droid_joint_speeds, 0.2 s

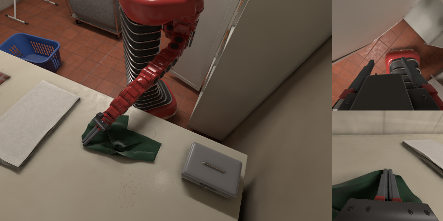R joints 130 28 9 1 -21 -8 -155, -598 -632 920, -84 -36 -41, -39 92 0, 2. L joints -6 5 -33 36 -88 -39 -50, 406 169 697, 0 0 -100, 0 -100 0, 80. Torso joints 564. Camera -451 -1032 1750, 29 45 -84, 92 -38 12

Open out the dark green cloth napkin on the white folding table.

[0.00, 0.00, 0.00, 0.00, -0.01, 0.00, 0.01, 0.96, 0.00, 0.00, 0.00, 0.00, 0.00, 0.00, 0.00, 0.00, 0.000]
